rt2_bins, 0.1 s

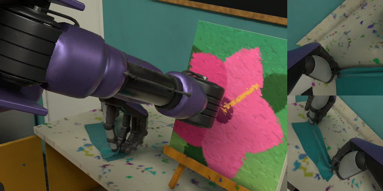R 567 163 40, -20 -3 -98, 97 13 -21, 0, tips 27 73 215, 37 97 219, 7 95 218, -22 93 213, -48 97 191. L 696 409 41, -20 0 -98, -98 2 20, 0, tips 26 -68 218, 37 -91 221, 7 -87 219, -22 -88 213, -48 -91 191. Camera -277 -1143 824, 56 75 -36, 80 -60 -2

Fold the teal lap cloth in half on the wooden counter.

0 129 126 128 128 128 128 255 128 128 128 128 128 128 128 128 128 128 128 128 128 128 128 127 127 128 128 128 128 255 128 128 128 128 128 128 128 128 128 128 128 128 128 128 128
